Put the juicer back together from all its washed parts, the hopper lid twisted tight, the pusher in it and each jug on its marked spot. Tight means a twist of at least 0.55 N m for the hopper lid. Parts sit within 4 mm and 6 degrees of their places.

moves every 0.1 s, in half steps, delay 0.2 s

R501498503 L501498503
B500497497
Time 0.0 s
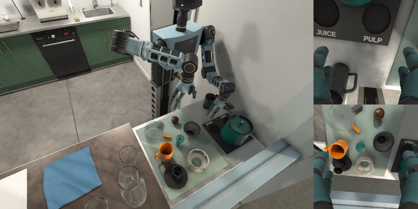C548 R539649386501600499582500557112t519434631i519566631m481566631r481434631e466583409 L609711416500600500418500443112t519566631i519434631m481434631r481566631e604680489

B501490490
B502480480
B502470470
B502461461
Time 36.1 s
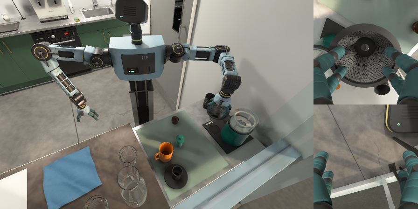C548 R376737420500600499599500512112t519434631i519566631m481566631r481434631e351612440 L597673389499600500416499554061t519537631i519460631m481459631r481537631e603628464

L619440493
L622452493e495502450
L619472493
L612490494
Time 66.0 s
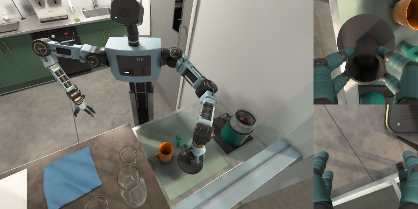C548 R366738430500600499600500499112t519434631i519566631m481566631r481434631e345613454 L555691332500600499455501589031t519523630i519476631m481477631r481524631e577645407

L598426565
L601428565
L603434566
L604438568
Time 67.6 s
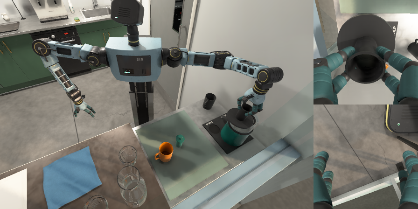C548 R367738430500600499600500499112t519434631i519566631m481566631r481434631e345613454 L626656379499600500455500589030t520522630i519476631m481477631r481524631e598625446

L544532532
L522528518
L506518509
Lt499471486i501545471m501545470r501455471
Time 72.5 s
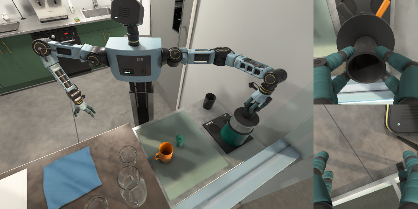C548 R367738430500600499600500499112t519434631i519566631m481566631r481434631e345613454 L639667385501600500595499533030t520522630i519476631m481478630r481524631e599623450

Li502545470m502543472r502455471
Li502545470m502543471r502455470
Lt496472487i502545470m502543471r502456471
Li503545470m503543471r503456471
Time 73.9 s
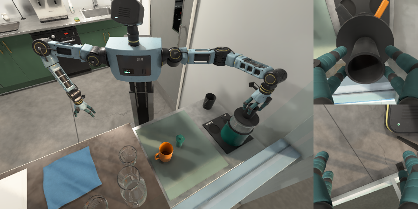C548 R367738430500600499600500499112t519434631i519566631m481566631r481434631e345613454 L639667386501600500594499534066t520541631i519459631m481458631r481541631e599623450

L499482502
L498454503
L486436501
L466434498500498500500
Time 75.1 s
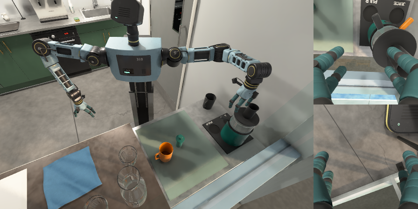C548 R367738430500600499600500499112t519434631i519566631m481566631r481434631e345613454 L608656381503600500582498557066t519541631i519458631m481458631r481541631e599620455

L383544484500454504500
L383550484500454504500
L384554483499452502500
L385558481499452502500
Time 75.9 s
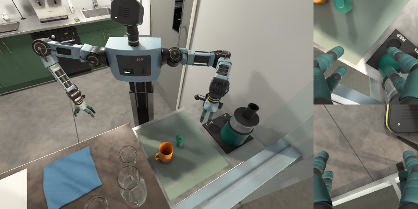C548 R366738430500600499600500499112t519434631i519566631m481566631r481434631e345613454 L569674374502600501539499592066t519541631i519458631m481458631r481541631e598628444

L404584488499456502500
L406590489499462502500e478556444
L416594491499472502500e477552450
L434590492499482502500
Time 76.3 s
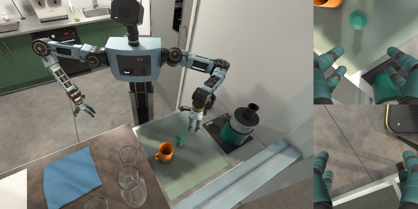C548 R366738430500600499600500499112t519434631i519566631m481566631r481434631e345613454 L552688372502600501514499599066t519541631i519458631m481458631r481541631e595638434

L455576496
L475558499
L489538503
hold
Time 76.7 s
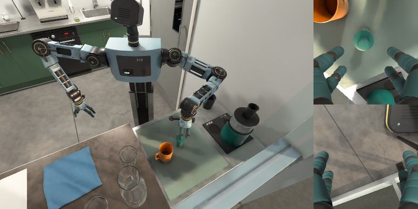C548 R366738430500600499600500499112t519434631i519566631m481566631r481434631e345613454 L543702370501600501506499600066t519541631i519458631m481458631r481541631e592645428

hold
hold
hold
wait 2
L504500500
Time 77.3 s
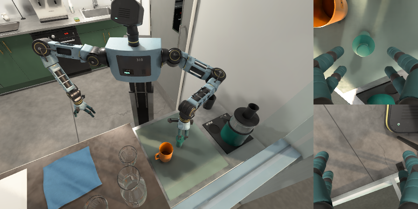C548 R366738430500600499600500499112t519434631i519566631m481566631r481434631e345613454 L543704370501600501506499600066t519541631i519458631m481458631r481541631e592646428

hold
hold
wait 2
R501496503e498496499 L501496503e499496502
R501484503e498486499 L501484503e499486502
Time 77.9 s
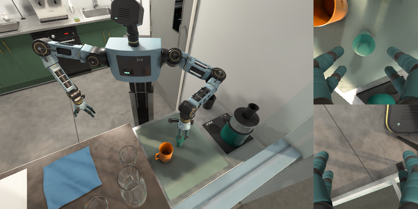C548 R366738430500600499600500499112t519434631i519566631m481566631r481434631e345613454 L543704370501600501506499600066t519541631i519458631m481458631r481541631e592646428

R501468503e500470500 L501468503e500468500
R501452503e502454501 L501452503e500456500
R502438501e502438501 L501438503e501448498
R502438501e502440501 L502438501e500446500
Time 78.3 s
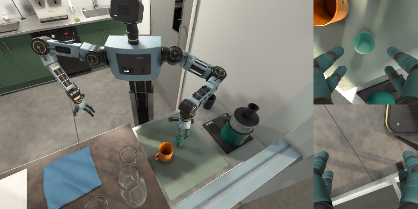C548 R366733430500600499600500499112t519434631i519566631m481566631r481434631e345609454 L543700370501600501506499600066t519541631i519458631m481458631r481541631e592642429

R502440501e500442500 L502442501e500446500
R501444503e500446500 L501444503e500446500
R499446502e500446500 L501444503e500446500
R499448502e500448500 L501446503e500446500
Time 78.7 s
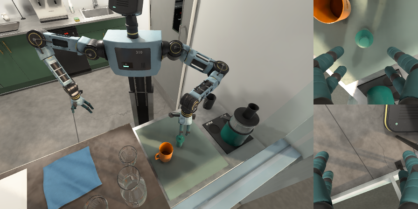C548 R367723430500600499600500499112t519434631i519566631m481566631r481434631e345598454 L543689370501600500506499600066t519541631i519458631m481458631r481541631e592632429

R501448503e500448500 L501448503e500448500
R501450503e498450499 L501450503e500450500
R501458503e497460498 L501460503e498450499
R502474501 L501474503
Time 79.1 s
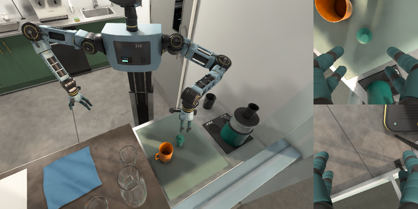C548 R366714430500600499600500499112t519434631i519566631m481566631r481434631e345589454 L543680370501600500506499600066t519541631i519458631m481458631r481541631e592623429

hold
hold
hold
L506524499t500495500i500505500m500505500r500495500
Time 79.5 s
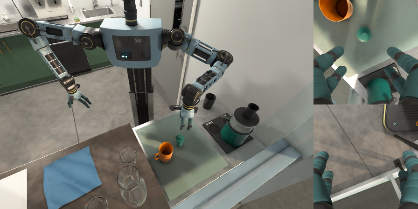C548 R366711430500600499600500499112t519434631i519566631m481566631r481434631e345586454 L543677370501600501506499600066t519541631i519458631m481458631r481541631e592619429

L510550499
L515576498499498502500t500495500i500505500m500505500r500495500
L517586499t500495500i500505500m500505500r500495500
L517592499i500505500m500505500r500495500
L514590499t500497500i500506500m500506500r500494500
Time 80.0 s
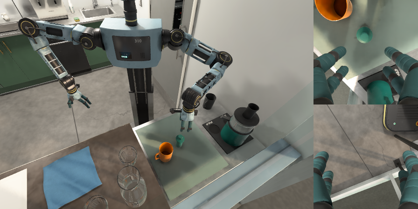C548 R366711430500600499600500499112t519434631i519566631m481566631r481434631e345586454 L545686370500600501506499600057t519536631i519463631m481463631r481537631e591622429

L510584499t500487498i500520496m500520496r500480496
L507578500t500495499i500507499m500507499r500493499
L504572500t500502500i500498500m500497500r500503500
L502568501i500491502m500491502
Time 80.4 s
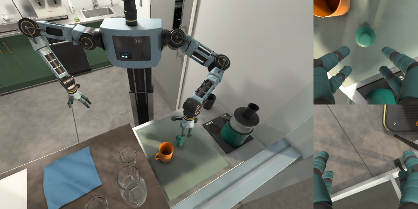C548 R367711430500600499600500499112t519434631i519566631m481566631r481434631e345586454 L547702369500600501505499600036t519527630i519474630m481475630r481525630e589627429

L500562500t500505501
L500554500
L501536503
L501518503
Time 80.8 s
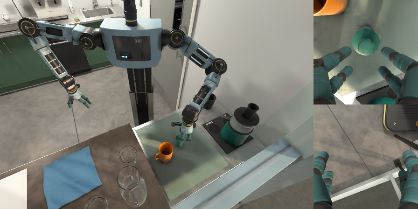C548 R367711430500600499600500499112t519434631i519566631m481566631r481434631e345586454 L547713369500600501505499600047t519532631i519469631m481469631r481531631e586631428

hold
hold
hold
Lt500488500i500512500m500512500r500488500
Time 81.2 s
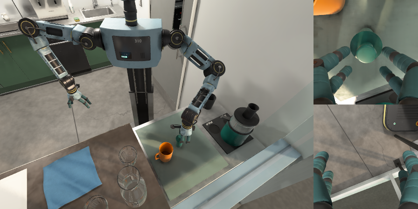C548 R366711430500600499600500499112t519434631i519566631m481566631r481434631e345586454 L547717369500600500506500600048t519532631i519468631m481468631r481532631e586632428

hold
Lt500488500i500513500m500512500r500488500
Lt500492500i500508500m500508500r500489500
Lt500496499i500506498m500506498r500495499
Lt500493498i500512496m500511496r500491497
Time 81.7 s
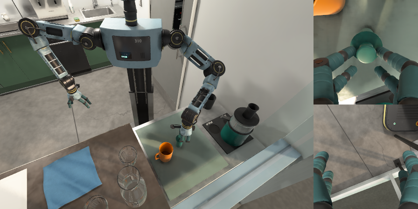C548 R366711430500600499600500499112t519434631i519566631m481566631r481434631e345586454 L547717369500600500506500600024t519520631i519480631m481480631r481521631e586632428

Lt500489495i500519492m500516493r500487494
Li500518493
Lt500487496i500519493m500510496r500490496
L501498503t500488496
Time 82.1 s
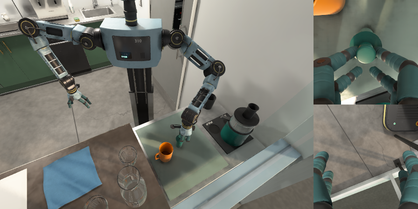C548 R367711430500600499600500499112t519434631i519566631m481566631r481434631e345586454 L547717369500600500506500600020t519518630i519481631m481492627r481509627e586632428

L503484502
L506464501
L518436502
L532410505
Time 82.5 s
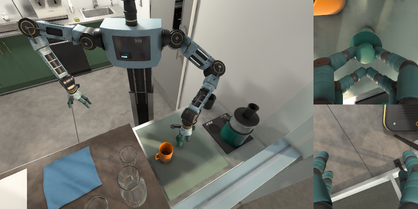C548 R366711430500600499600500499112t519434631i519566631m481566631r481434631e345586454 L547716369500600500506500600020t519518630i519481631m481495626r481507627e586631428

L547394508
L558388512502500501500
L567388513
L575388516
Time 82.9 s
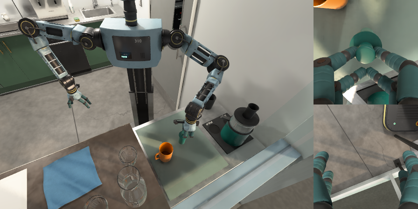C548 R366711430500600499600500499112t519434631i519566631m481566631r481434631e345586454 L553701369500600499505501600020t519518630i519481631m481495626r481507627e592622433

L579390516
L583396518
L586400520
L590404518
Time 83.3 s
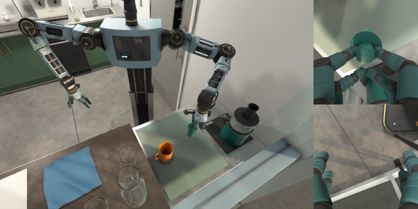C548 R367711430500600499600500499112t519434631i519566631m481566631r481434631e345586454 L565682371500600500505500600020t519518630i519481631m481495626r481507627e597609441

L594404518
L596408519
L598408520
L599408523
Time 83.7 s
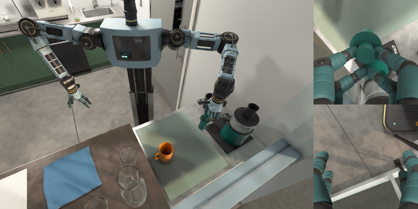C548 R367711430500600499600500499112t519434631i519566631m481566631r481434631e345586454 L581665374499600500506500600020t519518630i519481631m481495626r481507627e599598449

L600408524
L603412523e499486521
L607418521
L611422519
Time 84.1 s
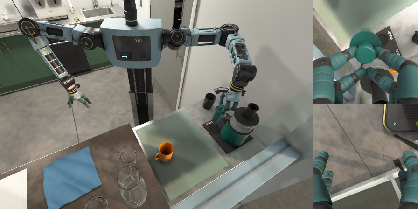C548 R367711430500600499600500499112t519434631i519566631m481566631r481434631e345586454 L598650377499600500506500600020t519518630i519481631m481495626r481507627e598592454

L612428520
R499500502 L614432521
L617440523
L622452523
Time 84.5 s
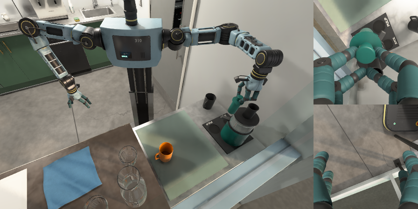C548 R367711430500600499600500499112t519434631i519566631m481566631r481434631e345586454 L617636380499600500506500600020t519518630i519482631m481495626r481507627e599593453

L612474524
L592502519
L563522513
L534528509
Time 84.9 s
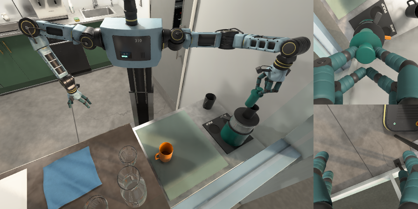C548 R367711430500600499600500499112t519434631i519566631m481566631r481434631e345586454 L637629384498600500506501600020t519518630i519482631m481495626r481507627e598599444

L515522507
L504512505
hold
hold
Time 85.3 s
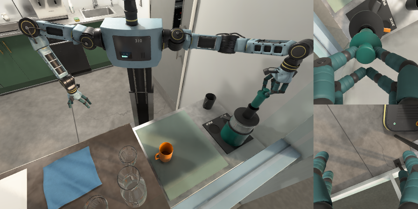C548 R367711430500600499600500499112t519434631i519566631m481566631r481434631e345586454 L644633385499600500506500600020t519518630i519482631m481495626r481507627e598600442

hold
hold
hold
hold
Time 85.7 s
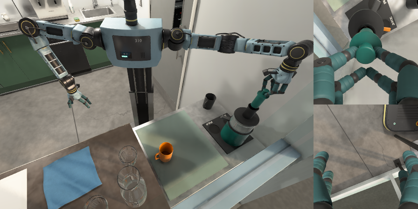C548 R367711430500600499600500499112t519434631i519566631m481566631r481434631e345586454 L644633385500600500505500600020t519518630i519482631m481495626r481507627e598600442

L497498505
L495498504
hold
hold
L498498503
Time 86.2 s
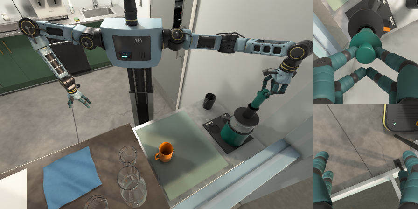C548 R367711430500600499600500499112t519434631i519566631m481566631r481434631e345586454 L644634385500600501505499600020t519518630i519482631m481495626r481507627e598600443

hold
hold
L498506503498500499500
L495512504497500498500
L494520506
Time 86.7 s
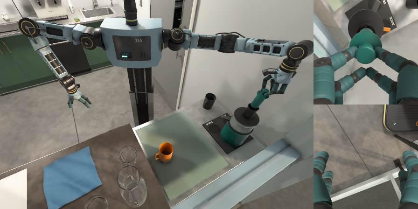C548 R367711430500600499600500499112t519434631i519566631m481566631r481434631e345586454 L644634385500600500505500600020t519518630i519482631m481495626r481507627e598600443

L496524507
L497536505
L498550503
L499562502
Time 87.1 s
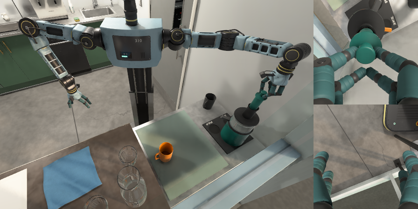C548 R367711430500600499600500499112t519434631i519566631m481566631r481434631e345586454 L643638386501600499505501600020t519518630i519482631m481495626r481507627e599598447

L499568502
L499564502
L497558501
L496546502
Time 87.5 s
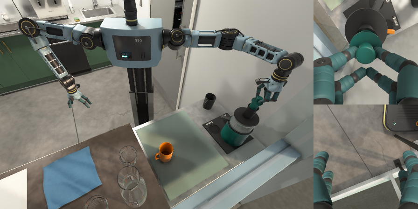C548 R367711430500600499600500499112t519434631i519566631m481566631r481434631e345586454 L643650386501600499505500600020t519518630i519482631m481495626r481507627e599597449

L498534503
hold
hold
hold
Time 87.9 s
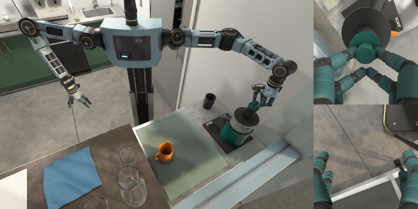C548 R367711430500600499600500499112t519434631i519566631m481566631r481434631e345586454 L643657386500600499505501600020t519518630i519482631m481495626r481507627e599597449

Lt500492498i500515495m500504499r500496499
Lt500497499i500505498m500501499r500499499
Lt500501500i500499500m500499500r500501500
Lt500503500i500497500m500497500r500503500
Lt500505500i500495500m500495500r500505500
Lt500518500i500483499m500478503r500521503
Lt500528500i500473499m500465504r500534504
